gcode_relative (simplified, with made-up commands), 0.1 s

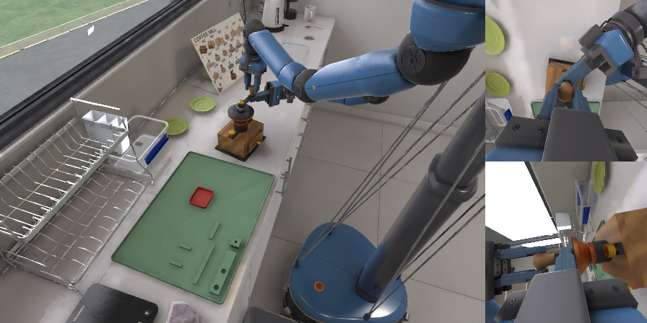R 619 -61 1037, 58 81 0, 0 0 -100, 0. L 618 -61 1088, 0 0 -100, -100 0 0, 30. Base. Camera 91 845 1737, 37 -59 -71, -84 -54 1

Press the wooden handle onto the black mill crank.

T2 G91 G1 X0.7 Y0.4 Z-0.9 A0.0 B0.0 C0.0 S0.0
